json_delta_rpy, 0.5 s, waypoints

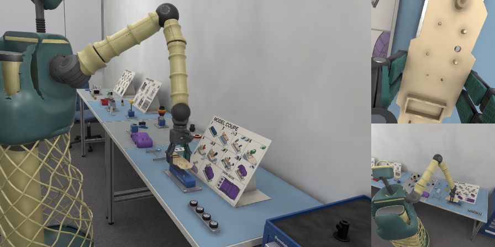R 241 -737 932, 0 0 -100, -87 50 0, 75. Base. Camera -867 -1480 1472, 81 52 -26, 55 -83 6

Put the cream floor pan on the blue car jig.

{"arm": {"position": {"x": -23.3, "y": -44.4, "z": -18.0}, "rotation": {"roll": -0.4, "pitch": -0.1, "yaw": -0.5}, "grip": 0.57}}
